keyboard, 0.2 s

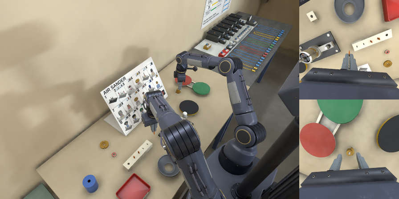R 198 907 1016, 0 100 0, 2 0 -100, 46. L 14 830 593, 0 100 0, -92 -1 -39, 2. Base. Camera 969, -1 72 70, 100 1 0

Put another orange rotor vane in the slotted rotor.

L> d33 r18 w23 e14 x2
